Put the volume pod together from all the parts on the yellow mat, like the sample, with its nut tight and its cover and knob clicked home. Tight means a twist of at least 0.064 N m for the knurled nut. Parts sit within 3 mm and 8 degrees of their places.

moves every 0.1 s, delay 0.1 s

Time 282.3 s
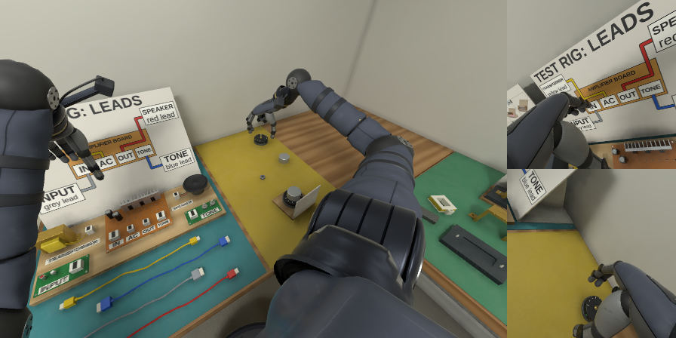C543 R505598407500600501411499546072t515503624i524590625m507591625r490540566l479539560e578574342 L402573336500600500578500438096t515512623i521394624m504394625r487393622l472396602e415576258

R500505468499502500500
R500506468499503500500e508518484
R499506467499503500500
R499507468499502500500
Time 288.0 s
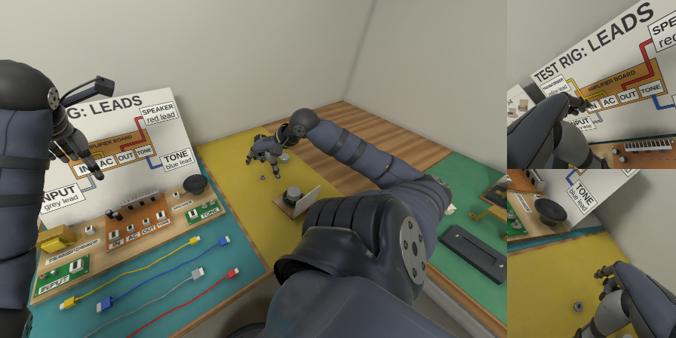C543 R504609370500600500417500556071t515488623i516606624m506543574r490540566l479539560e592585322 L402573336500600500578500438096t515512623i521394624m504394625r487393622l472396602e415576258

Re508476502
Re506476502
Re505477501
Re504480501
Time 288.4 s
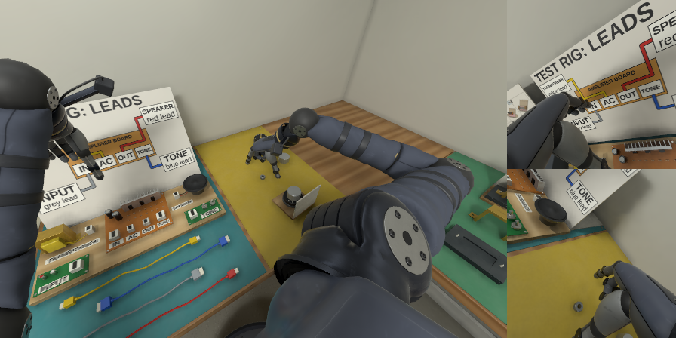C543 R504609370500600500417500555071t515488623i516606624m506543574r490540566l479539560e596574323 L402573336500600500578500438096t515512623i521394624m504394625r487393622l472396602e415576259

hold
hold
hold
hold
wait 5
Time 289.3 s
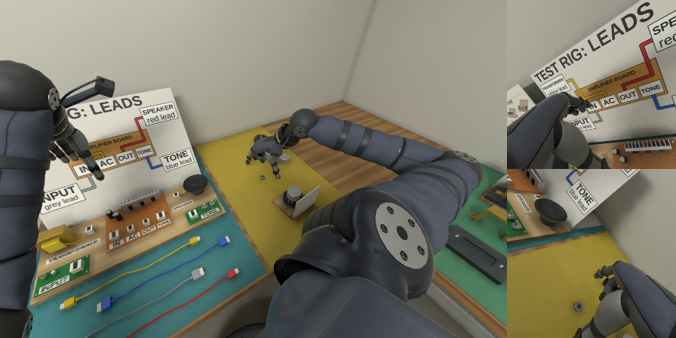C543 R504610370500600500417500556071t515488623i516606624m506543574r490540566l479539560e597569323 L402573336500600500578500438096t515512623i521394624m504394625r487393622l472396602e415576258

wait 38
R501502500t500504501i499490502
R501504500t500511502i499483499
R501506500t500511501i500484497e500507498
R501507500t500512499i500488489
R502508500t500510494i501488484e500509497
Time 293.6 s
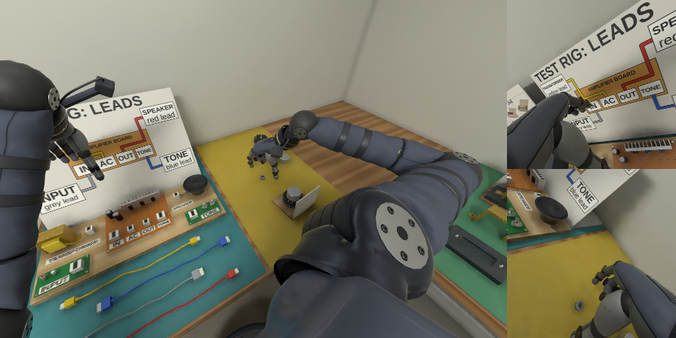C543 R505611371500600500417500556054t515497625i515589623m506543574r490540566l479539560e597570323 L402573336500600500578500438096t515512623i521394624m504394625r487393622l472396602e415576258

R502509499t500511488i501489487
R501507499t501511484i502490493e499509497
R500505499t501511487i501492498
Rt501512493i501495500
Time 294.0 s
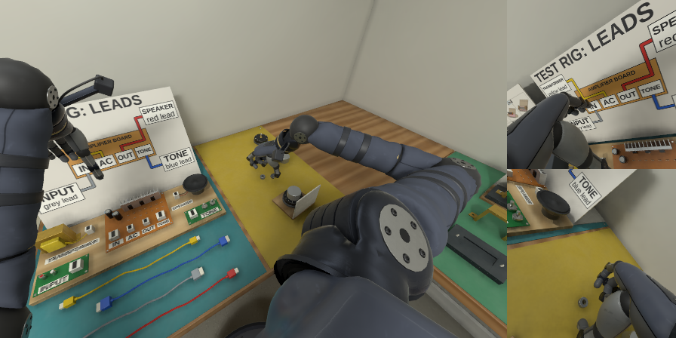C543 R505614370500600500417500556029t516514611i517573608m506543574r490540566l479539560e597574321 L402573336500600500578500438096t515512623i521394624m504394625r487393622l472396602e415576259

R501501499i500499500
Rt500501499i501496499m500500499l500500499
R500500500t500498500i500499500m500501500
Rt500501500
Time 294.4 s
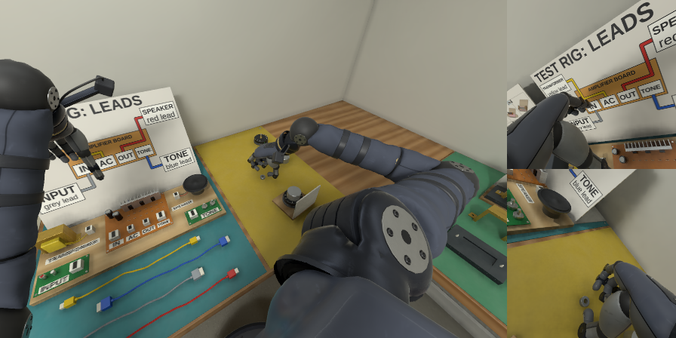C543 R505615370500600500417500556019t517522606i517568607m506543574r490540566l479539560e597574321 L402573336500600500578500438096t515512623i521394624m504394625r487393622l472396602e415576259

hold
Rt500501500i500499500
R499502501t500504499i501495499m500500498r500500499l500501499e498505500
R499504502t500502500i500500501m500499500r500500501l500500501
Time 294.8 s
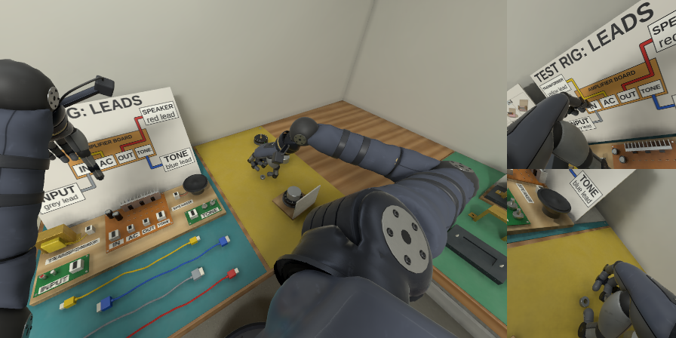C543 R505615370500600500417500556018t517523607i517569607m506544574r490540566l479539559e597574321 L402573336500600500578500438096t515512623i521394624m504394625r487393622l472396602e415576259

R499505502t500504499i500498499m500499500r500500499l500501500e497507501
R499506501t501500500i499502500m500500501r500500501l500500501
R499505501e498508500
R499505501t500499501i500502501
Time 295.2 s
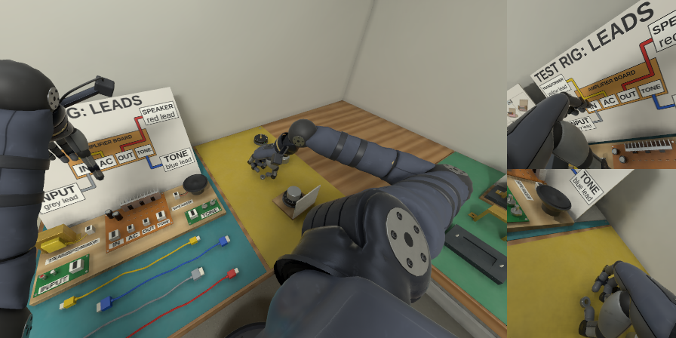C543 R505617371500600500417500556013t517526606i517567607m506543574r490540565l479539559e596577321 L402573336500600500578500438096t515512623i521394624m504394625r487393622l472396602e415576258

R499505500e498508499
R499505500
R500504500e497509497
R500503500
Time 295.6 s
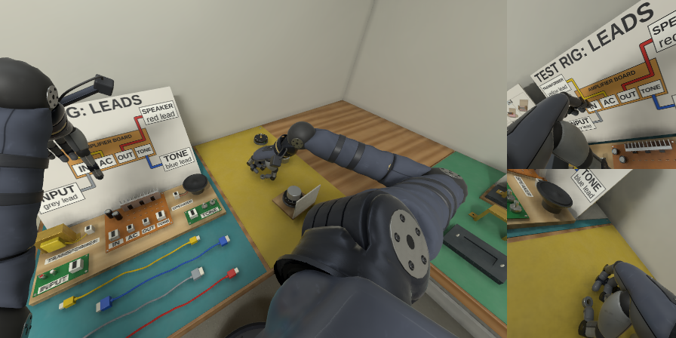C543 R504619371500600500417500555015t517525607i517568608m506544574r490540566l479539560e595580321 L402573336500600500578500438096t515512623i521394624m504394625r487393622l472396602e415576259

R500502499e497509498
hold
R500500500
hold
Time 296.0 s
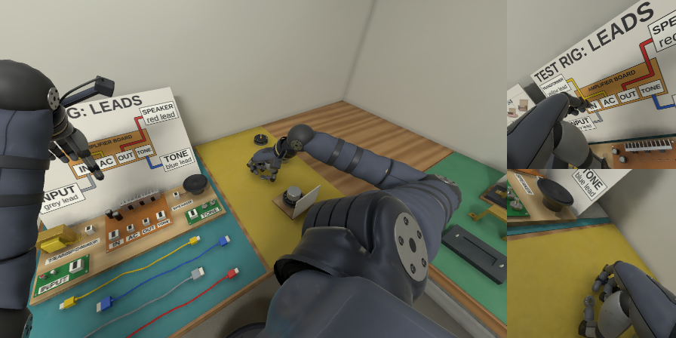C543 R505620371500600500417500556015t517525607i517568608m506544574r490540566l479539560e594583320 L402573336500600500578500438096t515512623i521394624m504394625r487393622l472396602e415576258

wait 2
R500500499
R501500498
R502500498
R502500498
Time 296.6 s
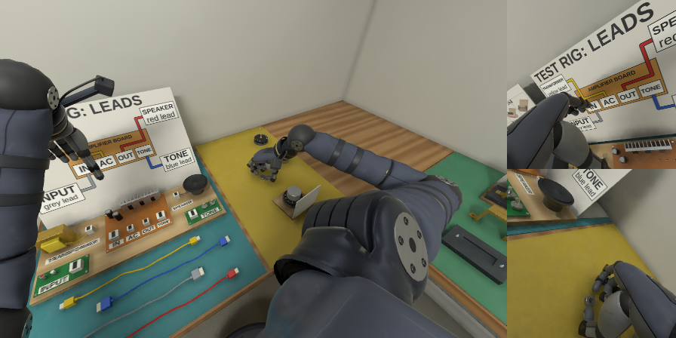C543 R505621371500600500417500556015t517525607i517568608m506544574r490540566l479539560e594583319 L402573336500600500578500438096t515512623i521394624m504394625r487393622l472396602e415576259

hold
R500501500
hold
hold
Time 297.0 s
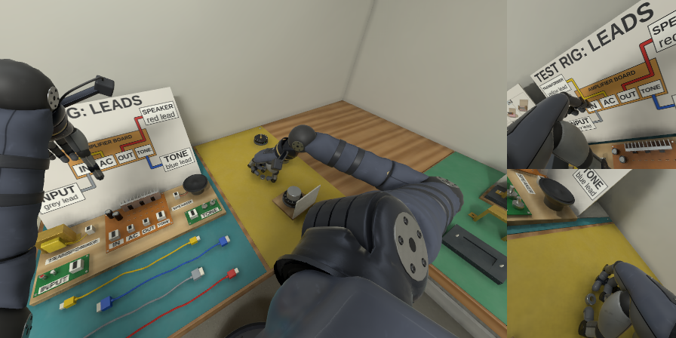C543 R505621371500600500417500556015t517525607i517568608m506544574r490540566l479539560e595584319 L402573336500600500578500438096t515512623i521394624m504394625r487393622l472396602e415576259

R500500499
hold
R500501499
R500502500
hold
R500501500
R500501500
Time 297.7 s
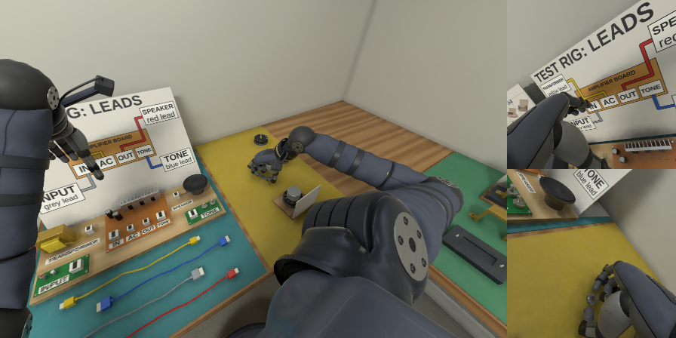C543 R505621371500600500417500556015t517525607i517568608m506544574r490540566l479539560e595584319 L402573336500600500578500438096t515512623i521394624m504394625r487393622l472396602e415576259

R500500500
Ri499500500
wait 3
Ri499501500
Rt500501499i499500500
Rt500505499i500495500
hold
R500501500i501495500
Ri501495500
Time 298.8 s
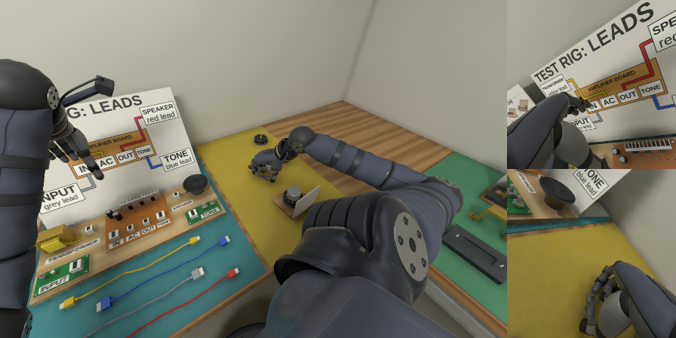C543 R505622371500600500417500556009t517529606i518564608m506544574r490540566l479539560e595584319 L402573336500600500578500438096t515512623i521394624m504394625r487393622l472396602e415576259

Rt500501500
Rt500502500i500495500
Rt501501500i499500500
Ri500498499m500500499r500500499l500500499
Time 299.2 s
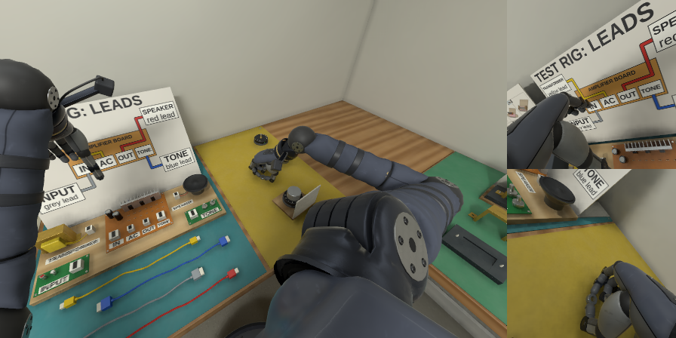C543 R505622371500600500417500556006t517531606i518561608m506544574r490540566l479539560e595584319 L402573336500600500578500438096t515512623i521394624m504394625r487393622l472396602e415576259

Rt501502499i501497499m500500497r500500497l500500497
R500501500t500502499l501500497
Rt500502499i501496499m500500497r500500497
Rt499503499i500496499m500500497r500500497l501501498
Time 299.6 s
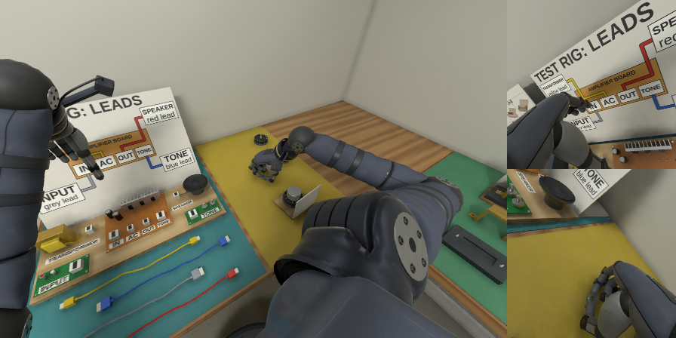C543 R505622371500600500417500556005t518532606i519561607m506544571r490540563l479539557e595584319 L402573336500600500578500438096t515512623i521394624m504394625r487393622l472396602e415576259

Rm500500497l500500498
Rm500500497r500500497l500500498
Ri501495499m500500497r500500497l500500498
hold
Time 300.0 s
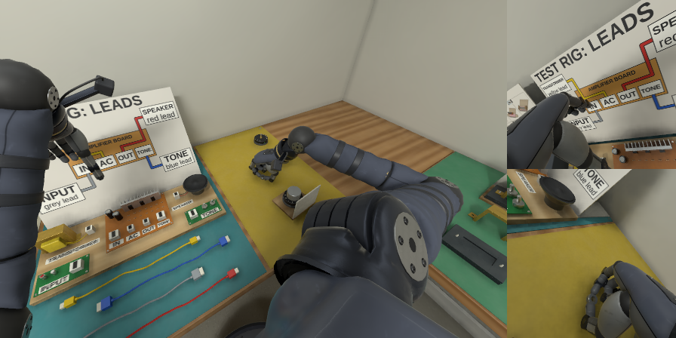C543 R505622371500600501417500556005t517532606i518561608m506544568r490540560l479540555e595584319 L402573336500600500578500438096t515512623i521394624m504394625r487393622l472396602e415576259

Rm500501497r500501498l500501498
hold
hold
R500499500r500502499
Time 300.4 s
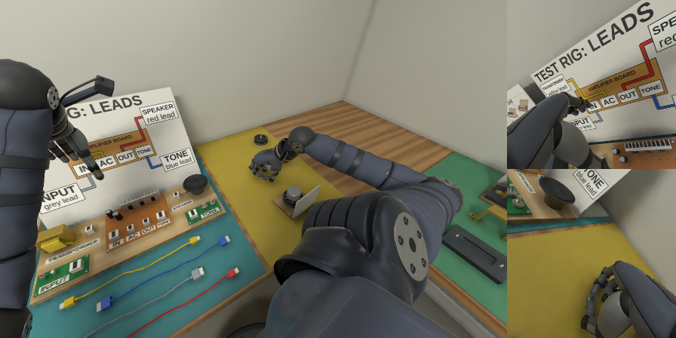C543 R505622371500600501417499556005t517532606i518561608m506545564r490541558l479541552e595584319 L402573336500600500578500438096t515512623i521394624m504394625r487393622l472396602e415576259

R500498499
R500495499i500496498l500501500
R500493500t500501499i500497498m500499501r499500501l500500501
R500492500m500499502r499499502
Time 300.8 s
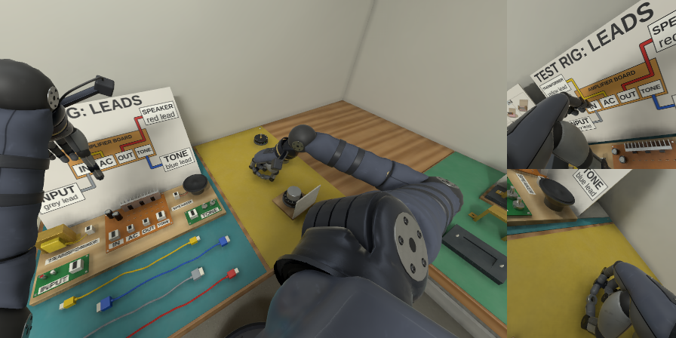C543 R505620370500600500417500556005t517532606i518560608m506545564r490543557l478541552e595584319 L402573336500600500578500438096t515512623i521394624m504394625r487393622l472396602e415576258

R500491500m500499503l500499502
R500489501500499500500r500499502
R500488503499498500500
R500487507500498500500
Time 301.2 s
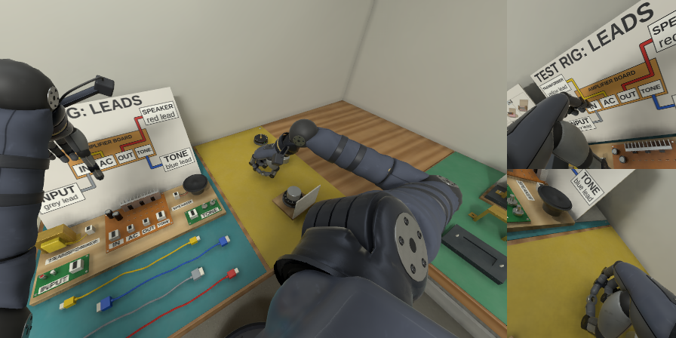C543 R505616371500600500416500555005t517532606i518561608m506544567r490541560l478540554e594583320 L402573336500600500578500438096t515512623i521394624m504394625r487393622l472396602e415576259

R500487511500497500500
R500488515500497500500
R500489518500497500500
R500491519500496500500
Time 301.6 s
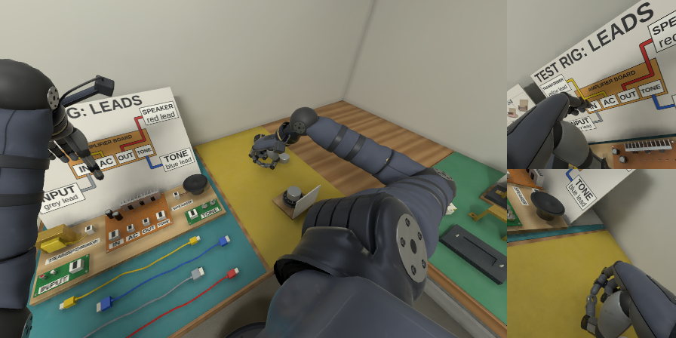C543 R505611376500600500414500551005t517532606i518561608m506544567r490541560l478540554e593581323 L402573336500600500578500438096t515512623i521394624m504394625r487393622l472396602e415576259

R500492521500496500500
R500493523500496500500
R500494524500496500500
R500495525500496500500
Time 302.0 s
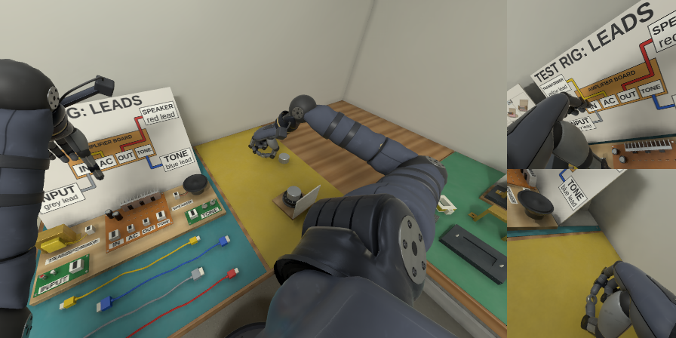C543 R505608386500600500411500546005t517532606i518561608m506544567r490541560l478540554e590577329 L402573336500600500578500438096t515512623i521394624m504394625r487393622l472396602e415576259

R499496526501495500500
R499496528501495500500l501500500
R500497529500495500500i501496498
R500498529500496500500t500502499m500501499r500501499l501500499
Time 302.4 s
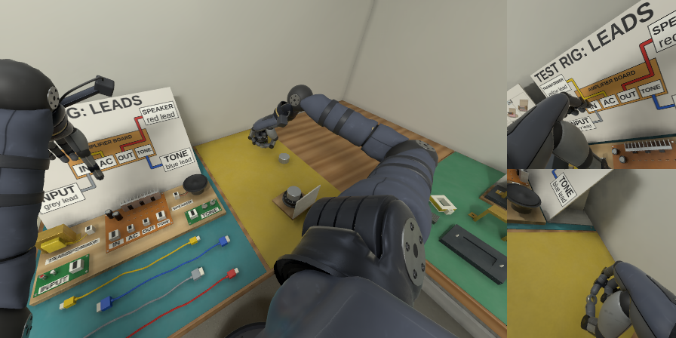C543 R505606397500600500408500539005t517532606i518561608m506544567r490541560l478540554e586572336 L402573336500600500578500438096t515512623i521394624m504394625r487393622l472396602e415576259

R499499529500496500500i501495498r500501498l500501499
R499499527500496500500m500501498l500501498
R499499526501496500500r500501498
R499500524501496500500
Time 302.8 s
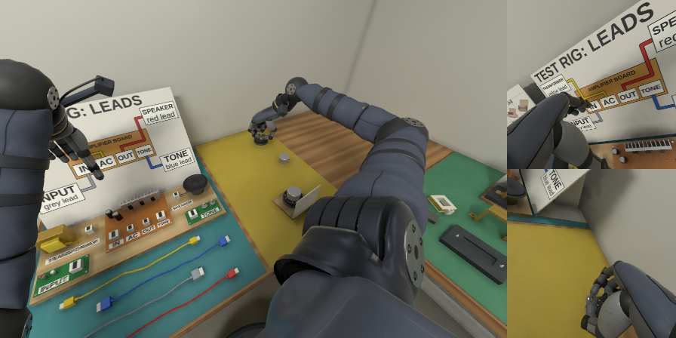C543 R505606409500600499406500533005t517532606i518560608m506545566r490542558l478541553e580562343 L402573336500600500578500438096t515512623i521394624m504394625r487393622l472396602e415576258

R499501523500496500500
R499501522500496500500
R499502520501497500500
R499505517501497500500
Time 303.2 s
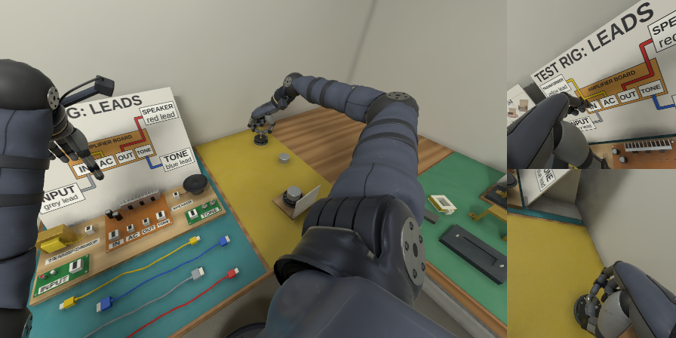C543 R504606420500600499404500527005t517532607i518560608m506545565r490543558l478541552e570548351 L402573336500600500578500438096t515512623i521394624m504394625r487393622l472396602e415576258

R500509515500497500500
R500510511500497500500i500496498
R500510506
R500506502t500501499i501497499r500499501l500500501
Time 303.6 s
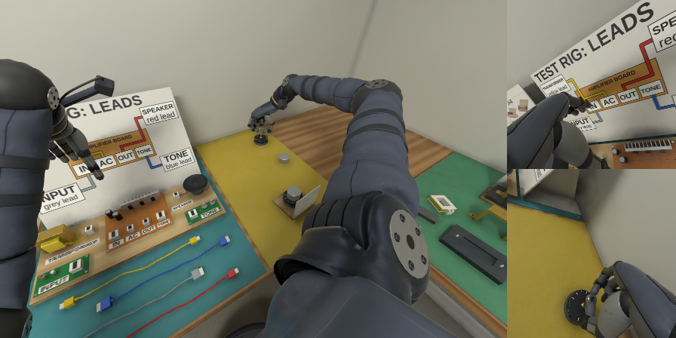C543 R504610425500600499403501523005t517532607i518560608m506545565r490543558l478541552e563546354 L402573336500600500578500438096t515512623i521394624m504394625r487393622l472396602e415576258

R500502500m500499501
Rm500499502r500499502l500499502
hold
Rm500500502
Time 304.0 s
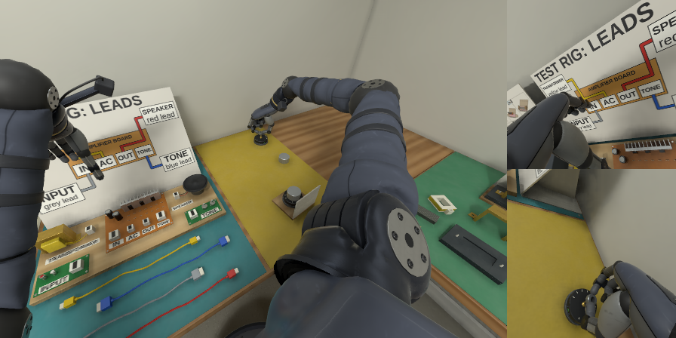C543 R504611425500600500403500523005t517532606i519560608m506544567r490541559l478540554e562546354 L402573336500600500578500438096t515512623i521394624m504394625r487393622l472396602e415576259

hold
R501500499
R502500500
hold
R501499500
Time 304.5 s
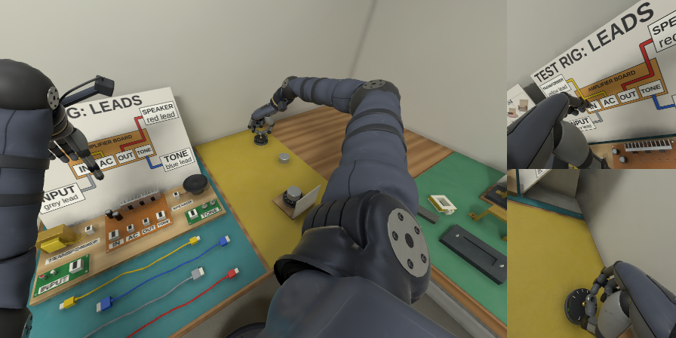C543 R505611425500600500403500523005t517532606i519560608m506544568r490541560l478540554e563546354 L402573336500600500578500438096t515512623i521394624m504394625r487393622l472396602e415576259

R501499500500499500500
hold
hold
hold
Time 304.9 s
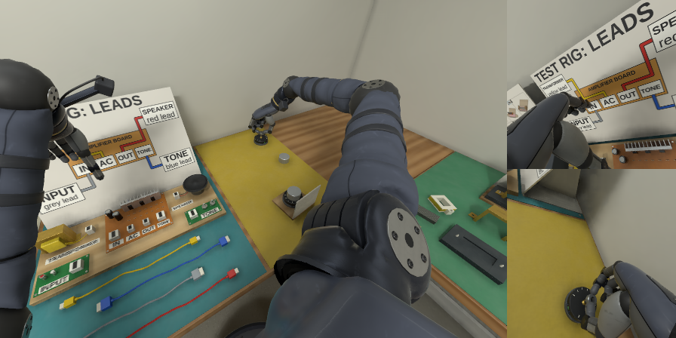C543 R505611425500600499403500523005t517532606i519560608m506544568r490541560l478540554e562546354 L402573336500600500578500438096t515512623i521394624m504394625r487393622l472396602e415576259

hold
R500500500
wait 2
R500501500
hold
R500501499
R500501499
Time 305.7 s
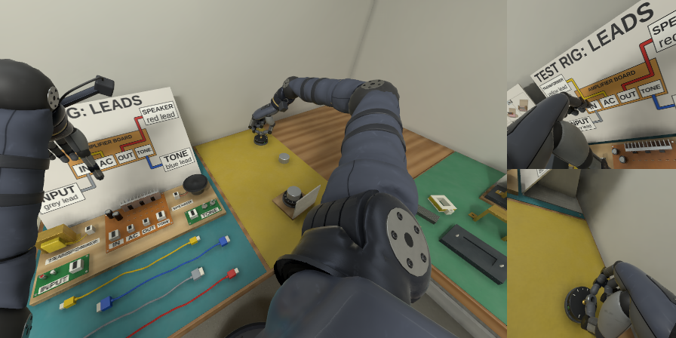C543 R505611426500600500403500523005t517532606i519560608m506544568r490541560l478540554e562546354 L402573336500600500578500438096t515512623i521394624m504394625r487393622l472396602e415576258

hold
hold
R500501500
hold
R500501500
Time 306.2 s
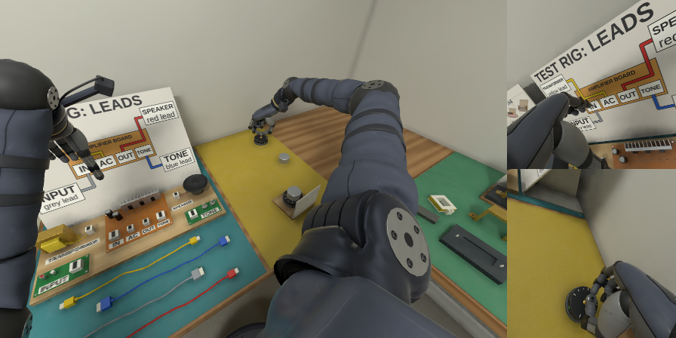C543 R505612425500600500403500523005t517532606i519560608m506544568r490541560l478540554e562546354 L402573336500600500578500438096t515512623i521394624m504394625r487393622l472396602e415576259

R500501500
R500501499
R500501499
R500501500
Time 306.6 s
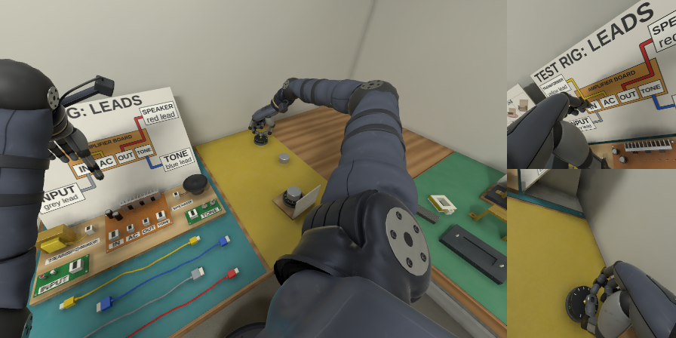C543 R505613425500600500403500523005t517532606i519560608m506544568r490541560l478540554e562546354 L402573336500600500578500438096t515512623i521394624m504394625r487393622l472396602e415576258

R500502500
hold
R500501500
R500501500
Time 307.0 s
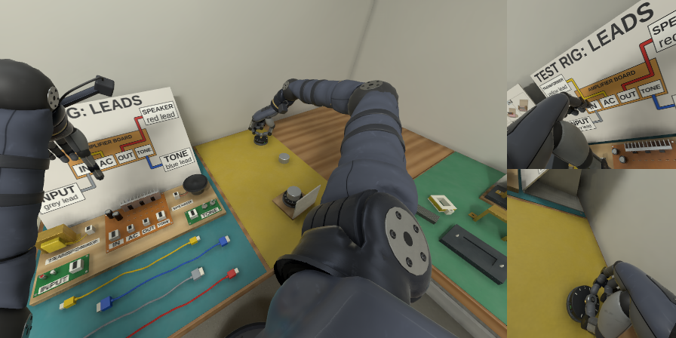C543 R505613425500600499403500523005t517532606i519560608m506544568r490541560l478540554e562546354 L402573336500600500578500438096t515512623i521394624m504394625r487393622l472396602e415576258

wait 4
R500500499
hold
R499501499
R499500500
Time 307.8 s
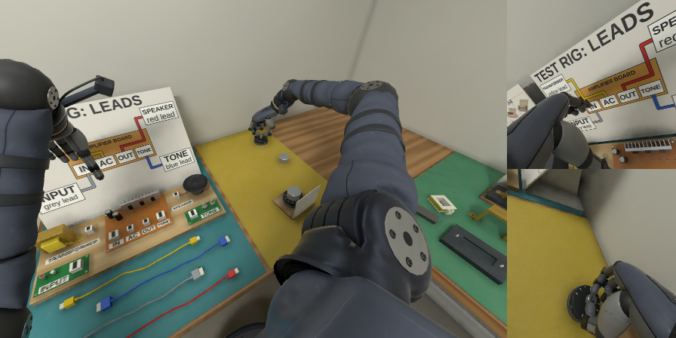C543 R505614425500600500403500523005t517532606i519560608m506544568r490541560l478540554e562546354 L402573336500600500578500438096t515512623i521394624m504394625r487393622l472396602e415576259

hold
hold
R501500500
hold
hold
